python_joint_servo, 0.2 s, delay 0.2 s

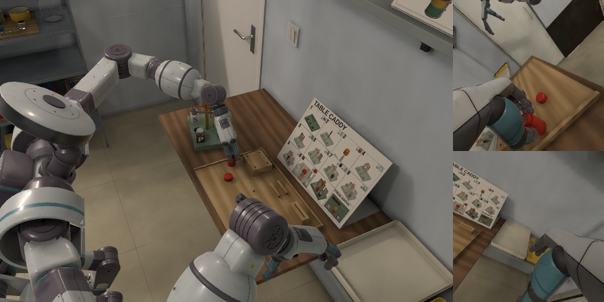R joints 113 75 -39 105 80 -95 24, 676 -497 335, 0 0 -100, 100 0 0, 119, tips 21 -14 152, 30 130 154, 6 130 155. L joints 135 61 -104 106 121 -46 -59, 727 193 64, 21 -9 -97, -5 99 -11, 28, tips 22 -33 153, 34 -82 154, 9 -82 154. Torso joints 283. Camera 386 -908 1122, 21 71 -67, 96 -28 0
right.servo_j([1.972, 1.312, -0.684, 1.840, 1.388, -1.652, 0.428])
right.gripper.move(0.119)
right.move_thumb(0.021, -0.014, 0.152)
right.move_index(0.030, 0.130, 0.154)
right.move_middle(0.006, 0.130, 0.155)
left.servo_j([2.356, 1.066, -1.807, 1.859, 2.104, -0.805, -1.028])
left.gripper.move(0.028)
left.move_thumb(0.022, -0.033, 0.153)
left.move_index(0.034, -0.082, 0.154)
left.move_middle(0.009, -0.082, 0.154)
torso.move(0.283)

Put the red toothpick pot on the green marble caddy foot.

right.servo_j([1.975, 1.310, -0.683, 1.840, 1.387, -1.655, 0.428])
right.move_thumb(0.021, -0.013, 0.152)
left.servo_j([2.408, 1.095, -1.792, 1.870, 2.151, -0.874, -1.052])
left.gripper.move(0.013)
left.move_thumb(0.023, -0.047, 0.150)
left.move_index(0.033, -0.075, 0.153)
left.move_middle(0.008, -0.076, 0.152)
torso.move(0.282)
